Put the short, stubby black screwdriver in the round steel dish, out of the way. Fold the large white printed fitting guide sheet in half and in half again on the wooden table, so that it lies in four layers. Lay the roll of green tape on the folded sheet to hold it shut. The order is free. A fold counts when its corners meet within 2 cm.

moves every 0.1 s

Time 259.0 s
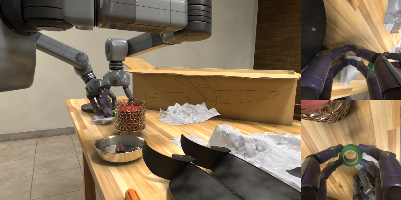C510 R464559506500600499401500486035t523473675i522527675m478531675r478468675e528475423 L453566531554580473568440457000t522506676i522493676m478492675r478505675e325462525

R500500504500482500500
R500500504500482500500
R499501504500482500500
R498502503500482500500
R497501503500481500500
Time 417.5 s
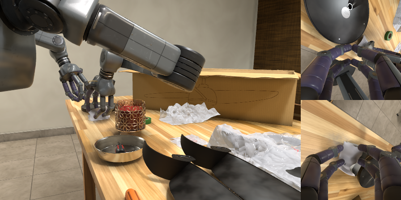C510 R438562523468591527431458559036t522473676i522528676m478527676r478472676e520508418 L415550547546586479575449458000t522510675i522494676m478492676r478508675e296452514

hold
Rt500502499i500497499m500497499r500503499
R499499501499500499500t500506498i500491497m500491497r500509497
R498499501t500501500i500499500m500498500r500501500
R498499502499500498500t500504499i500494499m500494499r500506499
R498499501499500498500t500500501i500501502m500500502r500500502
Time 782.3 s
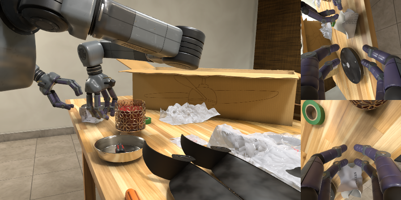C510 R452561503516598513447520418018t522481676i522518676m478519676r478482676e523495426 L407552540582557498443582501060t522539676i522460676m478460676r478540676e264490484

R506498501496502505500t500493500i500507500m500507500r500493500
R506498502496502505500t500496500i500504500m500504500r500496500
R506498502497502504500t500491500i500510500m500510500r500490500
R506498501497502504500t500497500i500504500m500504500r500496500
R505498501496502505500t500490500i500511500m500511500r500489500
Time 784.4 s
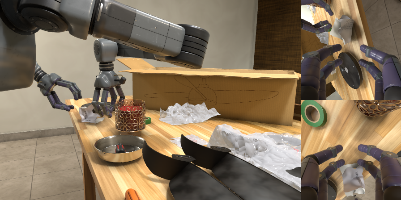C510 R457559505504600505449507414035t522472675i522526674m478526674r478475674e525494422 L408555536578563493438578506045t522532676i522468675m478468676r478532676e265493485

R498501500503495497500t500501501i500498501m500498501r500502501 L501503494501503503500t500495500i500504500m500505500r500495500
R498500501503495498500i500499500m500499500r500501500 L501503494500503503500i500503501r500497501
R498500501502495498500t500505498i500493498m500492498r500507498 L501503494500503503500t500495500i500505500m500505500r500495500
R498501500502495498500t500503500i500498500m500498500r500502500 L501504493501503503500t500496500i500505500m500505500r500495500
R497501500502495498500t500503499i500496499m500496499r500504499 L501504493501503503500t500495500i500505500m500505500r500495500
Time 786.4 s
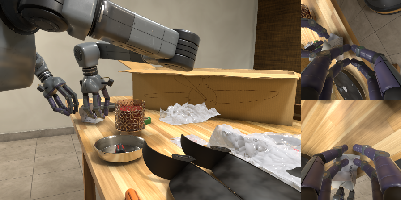C510 R445562508513598518473521406011t522484676i522515676m478515675r478485676e520496431 L409562524561577482426564521000t522507676i522492676m478492676r478508676e271500489

R501507500499500501500 Lt500492497i500511495m500512495r500488495
R499507500 Lt500497499i500505498m500505498r500494498
R499507501 Lt500498499i500504498m500504498r500495498
R500508500 Li500504498m500504498r500495498
R500507500499500500500
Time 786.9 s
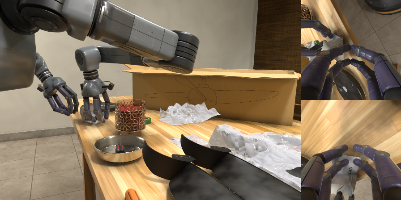C510 R445566509512598517473520406011t522484676i522515676m478515675r478485676e520498431 L409562524561577482426564521000t522507676i522492676m478491676r478507676e271500489

R501505501496500501500
R501502502493500502500 Li500504498m500504498r500496497
R501502502491501503500
R500502501492501503500m500501501 Lt500498499r500496498
R500501500495500501500
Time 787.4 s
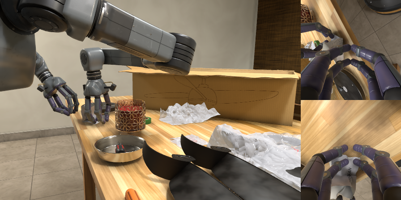C510 R445568509508600505472507404011t522484676i522515676m478514675r478484676e518499434 L409562524561577482426564521000t522507676i522491676m478492675r478507675e271500489

hold
Rm500502501
Rm500503502 Lr500496498
R500501500501500500500 L502500500
R500500499505500499500 L508499498
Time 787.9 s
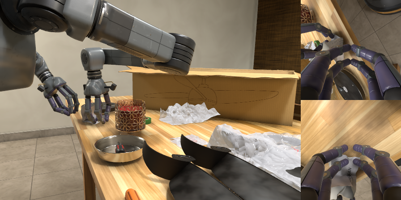C510 R445568509508600505472507404011t522484676i522515676m478515676r478484676e518499434 L410562524561577482426564521000t522508676i522492676m478492675r478507676e272501489

R499500498509499497500m500504501 L515499495
R499500498510499496500m500503501 L518499494i500503499
R500500498510500497500m500504501 L517498495m500503499
R500500499507500498500 L515498496
L513499496i500504498
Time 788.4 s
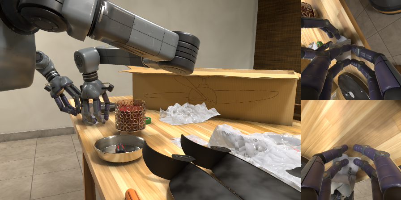C510 R445567508513597520474523406011t522484676i522515676m478516676r478484676e520498430 L419561521561577481426564521000t522508676i522491676m478491676r478507675e277507492

R500501500 L512499496t500491495i500514493m500514493r500485493
L511499497t500483491i500525487m500525487r500475487
L510499497t500480489i500529484m500529484r500471483
L509501497r500471484
L508502497
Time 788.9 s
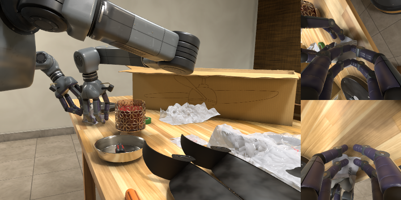C510 R445567509513597520474523406011t522484676i522515676m478516676r478484676e520498430 L424561520561577481426564521000t522506675i522493675m478493675r478506675e282511494

L507503498
L506503499t500480490m500529485r500471484
L505503499m500529484
hold
Li500529484
Rm500502502 L500500500
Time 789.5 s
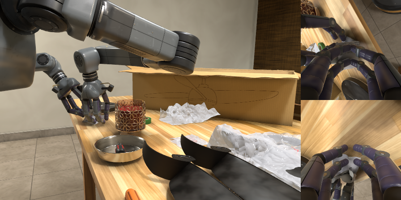C510 R445567508513597520474523406011t522484676i522515676m478516676r478484676e520498430 L427563519561577482426564521000t522506675i522493675m478493675r478506675e284513495

hold
hold
R502500500
R503498499m500503501
R503497499
R504496499m500501500 L501500499
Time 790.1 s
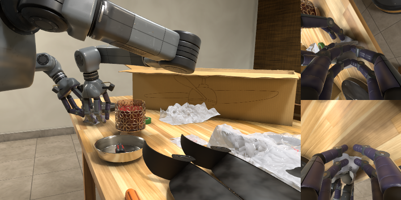C510 R446566508513597520474523406011t522484676i522515676m478518677r478484676e521498429 L427563519561577482426564521000t522506675i522493675m478493675r478506675e284513495

R508495498499500501500m500499499 L502501499
R512495497498500502500m500498499 L502502499
R513496497498500502500e507493489 L502502499
R513496496498500502500e507492489 L502503499
R514496496499500502500 L503503499
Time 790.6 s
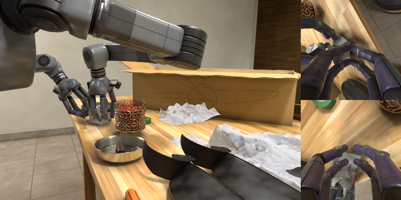C510 R453564506510598517473519406011t522484676i522515676m478516676r478484676e524495424 L428564519561577481426564521000t522506675i522493675m478493675r478506675e285514495

R513495497498500502500t500496500i500504500m500503499r500497500 L503503499
R508495500497500502500 L503502499
R504495503495500502500i500504500m500504500r500496500 L502503499
R503495505495500503500t500496500i500505500m500505500r500495500 L502503500
R503495505495500503500t500496500 L502503500
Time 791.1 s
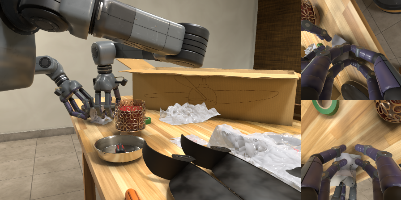C510 R456561507505599510472511405022t522479676i522520676m478521676r478479676e525493422 L429566519561577481426564521000t522506675i522493675m478493675r478506675e286516495

R503495504495501503500t500494500i500507500m500506500r500494500 L502502499
R502495504495501503500t500497500i500504500m500504500r500496500
R502496505495500503500t500494500i500507500m500507500r500493500
R502496504495499502500
R502498502497500501500
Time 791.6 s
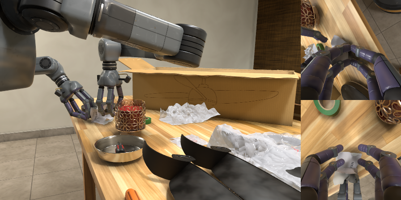C510 R457559509500600500472500404038t522471676i522529676m478529676r478471676e524493426 L430566518561577482426564521000t522506675i522493675m478493675r478506675e287516495

hold
R500500500
L500500500
Rt500501500r500501500
R500500498501500499500t500504499i500495499m500494499r500506499
R500501497502501499500t500504500i500497500m500497500r500503500
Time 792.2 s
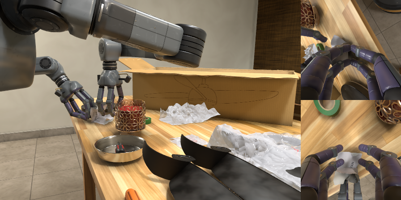C510 R457559509500600501472501404038t522472676i522529676m478529676r478472676e524493426 L430566518561577482426564521000t522506675i522493675m478493675r478506675e287516495

R499502496503501498500t500504499i500495499m500495499r500505499
R499501496503501498500t500509497i500487496m500487496r500513496
R499501497503501498500t500500501i500500501m500500501r500500501
R499501496t500504499i500494499m500494499r500506499
R499502496502501499500t500499501i500503502m500502502r500498502
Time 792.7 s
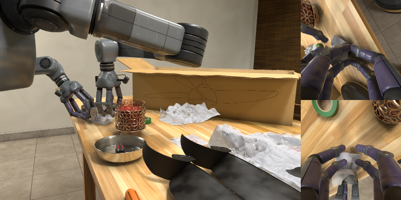C510 R457560507504600506470506405025t522477675i522522675m478521675r478479675e525493424 L430566518561577482426564521000t522506675i522493675m478493675r478506675e287516495

R500502497503501498500t500502499i500497499m500496499r500504499
R499501496503501498500t500508498i500489497m500488496r500512496
R499501496503501498500t500502501i500498501m500497501r500503501
R499501496t500501502i500500502r500501502
R500501497502501499500t500500502i500501503m500503503
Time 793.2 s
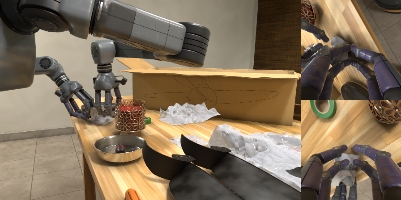C510 R457560505507599510469512406016t522482675i522517675m478515675r478485675e525493422 L430566518561577482426564521000t522506675i522493675m478493675r478506675e287516495

R500504499t500502499i500497499m500498499r500503499
R499507499t500509496i500487495m500487495r500513495
R499508500t500502499i500497499m500497499r500503499
R500508500t500505499i500493498m500493498r500507498
R500508500t500507498i500490496m500490496r500510496
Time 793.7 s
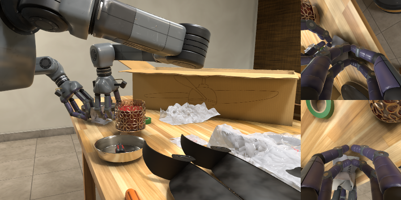C510 R457564505508599512468514406004t522487674i522510673m478510673r478491673e525494421 L430566518561577482426564521000t522506675i522493675m478493675r478506675e287516495

R500508500t500497502i500505502m500506502r500494502
R499508500m500507503r500492503
R499508500i500509504m500507503
R500506501496500501500 L500499501500501500500t500481490i500528484m500528484
R501503502492500503500t500498501i500504501m500504501r500496501 L500497502500502500500
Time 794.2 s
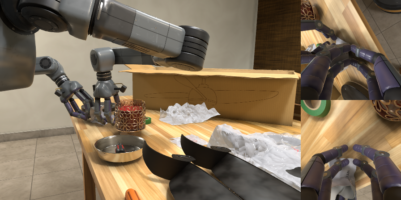C510 R456568505507599509468511406011t522484676i522515676m478514675r478486676e524496422 L430566518561577481426564522000t522506675i522493675m478493675r478506675e287516495

R501502503494500502500t500498500r500496501 L500496503500503500500i500529484m500529484
R501501502t500497500i500504500m500507501r500495500 L500496503500503500500
R501501501499500500500m500507501r500496500 L501495501
R501501502t500496500i500503500m500508501r500495500 L502494500
R501501502m500508501r500495500 L503493499
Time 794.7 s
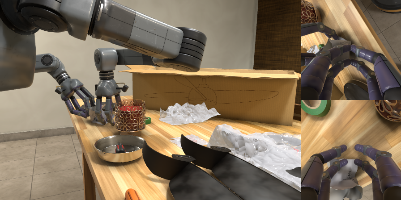C510 R457568506505600503468505405019t522481676i522519676m478518675r478481676e523496424 L430563519561577479427564524000t522506675i522493675m478493675r478506675e288516496

R501501502499500500500t500496500i500504500m500510501r500494500 L503494499
R501501501m500509502r500497500 L502497499
R501501502m500508502r500499500
Rm500507502 L500500500
hold
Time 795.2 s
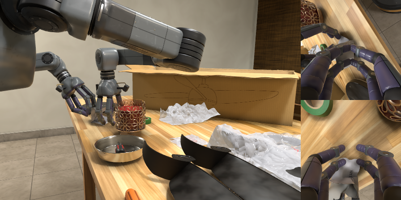C510 R457568507504600502468503405027t522477676i522523676m478525675r478477676e523496425 L431562519561577479427564524000t522506675i522493675m478493675r478506675e289516497

Rm500505502
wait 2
Rm500504502 L503499501500497500500
L507498501500495500500
L508499499
Rm500504502 L508500498500499500500
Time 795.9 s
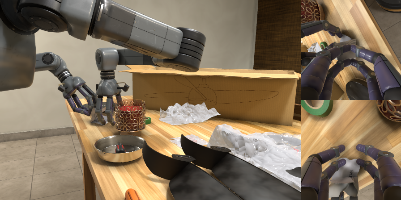C510 R457568507504600502468503405027t522477676i522523676m478524676r478477676e523496425 L433561519561577482426564521000t522506675i522493675m478493675r478506675e290517497

Rm500503502 L508501498
L507501498
Rm500503502 L506502498
L505503498
L505504498
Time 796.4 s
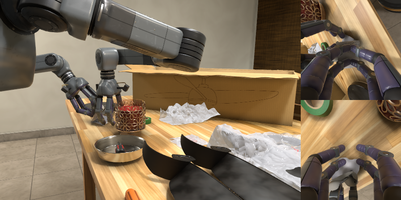C510 R457568507504600502468503405027t522477676i522523676m478524676r478477676e523496425 L437562518561577482426564521000t522506675i522493675m478493675r478506675e293519498

Rm500503502 L504505499
L504505499
L504504499
L503504499
Rm500503501 L503505499
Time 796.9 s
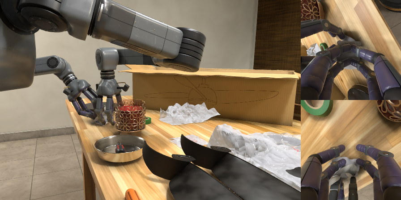C510 R457568507504600502468503405027t522477676i522523676m478524677r478477676e523496425 L439565517561577482426564521000t522506675i522493675m478493675r478506675e295520498

L503506499
L502506499
L502505499
L501505499
Rm500502501 L501505499
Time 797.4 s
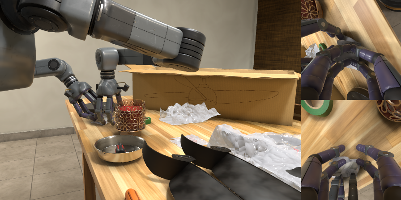C510 R457568507504600502468503405027t522477676i522523676m478524676r478477676e523496425 L440567517562577482426564521000t522505675i522493675m478493675r478506675e296522497

hold
hold
hold
hold
hold
R500502500500500500500m500502500 L500502498504500499500
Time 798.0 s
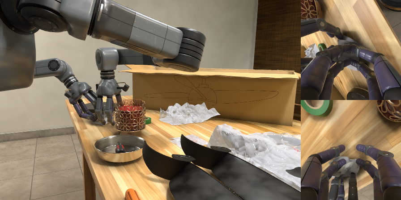C510 R457568507504600502468503405027t522477676i522523676m478523676r478477676e523496425 L440567517562577483426564521000t522505675i522493675m478493675r478506675e296522497

R500503500499500500500 L500502497508500497500
L500501497509500496500
R500502501499500500500t500499500i500501500m500504501r500499500 L500500498509500497500
R500502501499499500500 L500501499506500498500
R500502502500498500500t500497500i500502500m500506501r500497500
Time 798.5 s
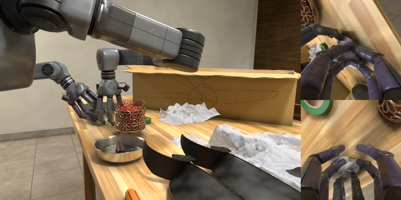C510 R457568507503600500469501405029t522476676i522524676m478524675r478476676e523496426 L440567516566575493430564530000t522505675i522492675m478493675r478506675e292522494

R500502502500497499500t500498500i500502500
R500501502500497499500t500497500i500503500m500507502r500495501
R500501502500497500500
R500502502500497500500t500497500i500503500m500508502r500495501
R500502502500497499500r500495500
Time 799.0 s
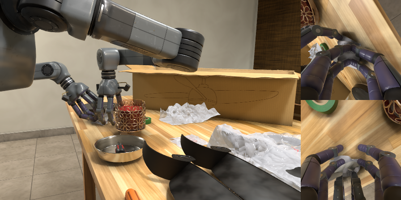C510 R457568508503600500474501403036t522472676i522528676m478528676r478473676e522496426 L440567516566575493430564530000t522505675i522492675m478493675r478506675e292522494

R500502502500498499500t500499500m500507501
hold
R500502500500499500500
Rr500499501
R500502499r500501501
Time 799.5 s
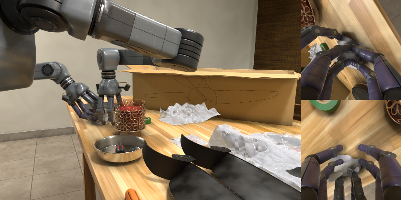C510 R457568509503600500476501403038t522471676i522528676m478530676r478469676e522496427 L440567516566575493430564530000t522505675i522492675m478493675r478506675e292522494

Rr500502500
hold
Rm500503501r500502499
R500502499498500499500
R500502499497500499500m500502501r500502500
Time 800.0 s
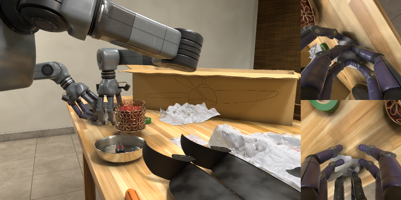C510 R457568509504600498476499403038t522471676i522528676m478530676r478471676e522496428 L440567516566575493430564530000t522505675i522492675m478493675r478506675e292522494

R500502500496500499500 L500501500
R500502500496500499500t500499500i500502500m500503501r500499500
R501503500498499499500m500501500
R501503500t500497500i500503500r500497501
R501503501500499499500m500499499
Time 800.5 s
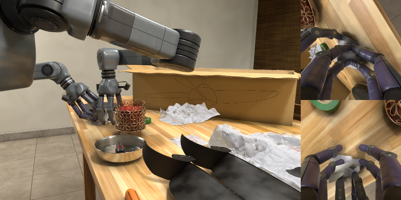C510 R457568509504600495477497403042t522469676i522531676m478532677r478472675e521497430 L440567516566575493430564530000t522505675i522492675m478493675r478506675e292522494

R500503501500498499500t500497500i500503499m500501499r500494501
R500503502i500502500r500493502
R500502502499499500500t500497500i500503500m500502500r500490502
R500502502499498500500m500502500r500489502
R500502502r500488502
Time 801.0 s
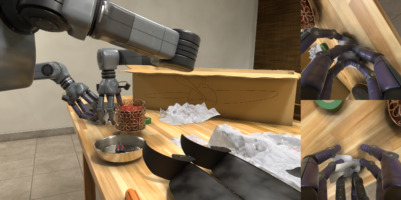C510 R457568510505600495480496402049t522466676i522534676m478534676r478470675e520496431 L440567516566575493430564530000t522505675i522492675m478493675r478506675e292522494

Rr500488502
R501503502500500499500r500488502
Rr500488502
hold
Rr500489503
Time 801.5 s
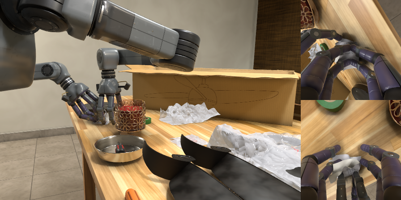C510 R457568511505600496480497402050t522465676i522534676m478535676r478466675e520496431 L440567516566575493430564530000t522505675i522493675m478493675r478506675e292522494

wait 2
R501503500
L501501501
hold
L500501501
hold
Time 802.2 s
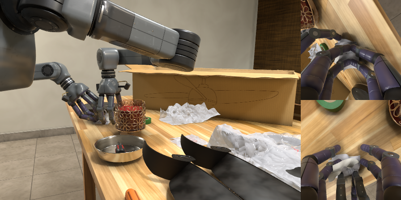C510 R457568510505600496480497402050t522465676i522534676m478535676r478464676e521496431 L440567517566575493430564530000t522505675i522493675m478493675r478506675e292522494

hold
Rr500492502
L501501501499500501500
L501502501496500502500
Rr500493502 L501503501494500502500
L501503502494500502500
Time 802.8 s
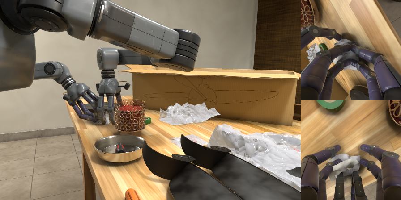C510 R457568510505600496480497402050t522465676i522534676m478535676r478464676e521496431 L440568517564576489428564526000t522505675i522493675m478493675r478506675e293522495

L501503502493500502500
L501503501493500503500
R501502501r500494502 L501503501495500502500
R501500500 L501503500497500501500
R504498501
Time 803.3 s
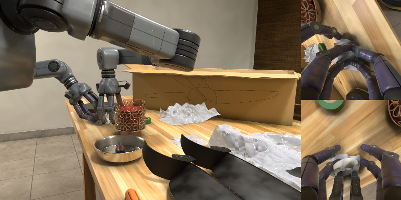C510 R457567510505600496480497402050t522465676i522534676m478535676r478463677e520496431 L440568517562576482426565521000t522505675i522493675m478493675r478505675e296522497

R508497502
R511497502r500498500
R511498501r500502499
R511497501r500505498
R511495501r500505498
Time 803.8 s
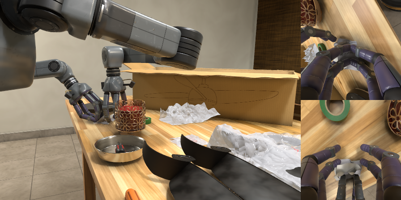C510 R463566511505600495480497402050t522465676i522534676m478535676r478462677e522495429 L440568517562577482426564521000t522505675i522493675m478493675r478505675e296522497

R511493501r500504499
R511493501
R510494502500498501500t500498500i500502500m500502500r500499500
R508494504501496502500
R505493505502494502500t500496500i500504500m500504500r500497500
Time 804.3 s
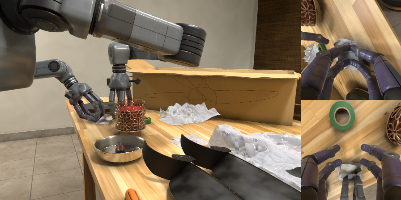C510 R468562513504600497484497401053t522464676i522536676m478536676r478464676e524493426 L440568517562577482426564521000t522505675i522493675m478493675r478505675e296522497

R504493506502493502500
R504494506502494502500t500496500i500504500m500504500r500496500
R505494506502494502500i500503500
R504495505502495502500
hold
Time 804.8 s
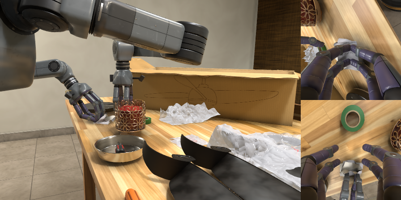C510 R470559516500600501495501400061t522459676i522540676m478540676r478460676e525492425 L440568517562577482426564521000t522505675i522493675m478493675r478505675e296522497

hold
R500500500
hold
R498500499t500502500i500497500m500497500r500503500
R495502497499501499500t500507499i500490499m500491499r500509499
R493503496499502499500t500501500i500498500m500499500r500501500
R493502497500503499500t500508499i500489498m500489498r500511498
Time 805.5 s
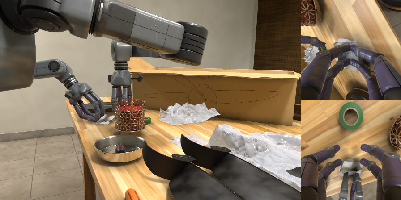C510 R468559515501600500493500400051t522464676i522534676m478535675r478465675e524492425 L440568517562577482426564521000t522505675i522493675m478493675r478505675e296522497

R493502496500503499500t500503500i500499500m500498500r500502500
R493503496499503499500t500505499i500493499m500493499r500507499
R493503496499502499500t500510498i500486497m500486497r500514497
R493503496500502499500t500502500i500498500m500498500r500502500
R493502496500503499500t500507499i500492498m500492498r500508498
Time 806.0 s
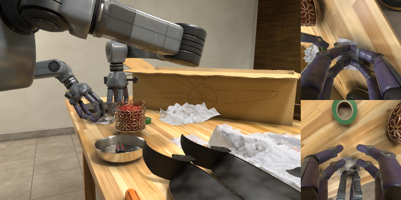C510 R465561513503600499488500401031t522473674i522523674m478523673r478477673e524493426 L440568517562577482426564521000t522505675i522493675m478493675r478505675e296522497

R493502496500503499500t500498501i500502502m500502502r500498502
R493503496499502499500t500505499i500492499m500493499r500507499
R493503496499502499500t500500501i500503502m500503502r500497502e499498504
R494505498500503499500t500504500i500495499m500495499r500505499
R497507499500503499500t500510498i500487496m500487496r500513496
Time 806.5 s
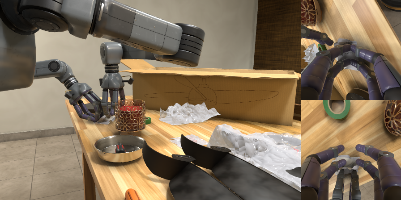C510 R461562511505600499483500401028t522475675i522522675m478523675r478477675e523493428 L440568517562577482426564521000t522505675i522493675m478493675r478505675e296522497

R498509499500503500500t500499501i500504501m500503501r500497501
R498510500500504500500
R499509500500503500500
R500507501m500506502
R500506501m500504502r500498501
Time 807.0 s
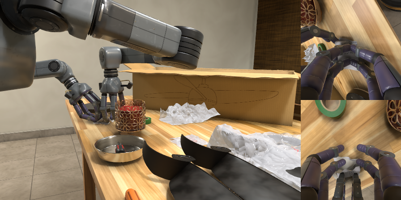C510 R460567510505600498478499402032t522474676i522525676m478524675r478476675e522495428 L440568517562577482426564521000t522505675i522493675m478493675r478505675e296522497

R499506500m500504501
R499505500m500503501
Rm500502501
hold
Rr500498501
hold
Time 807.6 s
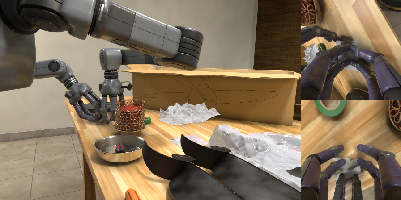C510 R460568510505600498478500402032t522474676i522526676m478526676r478475676e522495428 L440568517562577482426564521000t522505675i522493675m478493675r478505675e296522497

L500502499503500500500
L500501498508500500500
L500501498511500499500
L500501498512500499500
Rt500499500i500501500m500503501r500496501 L500501498510500500500
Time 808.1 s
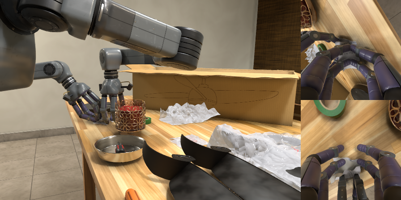C510 R460568510505600499478500402032t522474676i522526676m478526676r478475676e522495428 L440567517562578495427561531000t522505675i522492675m478493675r478506675e294522495

R499503502501497499500 L500502499505499500500
R499503503501495499500t500498500i500503500m500505501r500494501
R499504503500495500500i500502500m500505501r500494501
R499504503500495500500t500497500i500503500m500506501r500493501
R499503503500494499500m500506501r500492501
